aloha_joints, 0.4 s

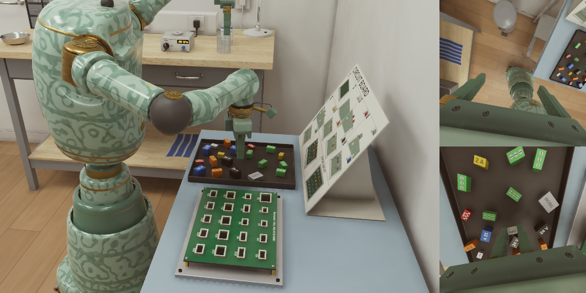R joints 88 42 -88 105 -133 105 23, 477 -188 49, 0 0 -100, 12 -99 0, 20. L joints 135 46 -98 107 163 -124 105, 428 211 317, 0 0 -100, 0 -100 0, 110. Torso joints 297. Base. Camera 461 -1265 654, -3 88 -48, 100 4 0
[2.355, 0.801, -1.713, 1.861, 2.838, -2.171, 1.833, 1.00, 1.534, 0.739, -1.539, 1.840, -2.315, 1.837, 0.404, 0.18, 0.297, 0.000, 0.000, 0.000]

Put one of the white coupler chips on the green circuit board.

[2.355, 0.801, -1.713, 1.861, 2.838, -2.171, 1.833, 1.00, 1.633, 0.892, -1.521, 1.838, -2.240, 1.905, 0.272, 0.00, 0.297, 0.000, 0.000, 0.000]
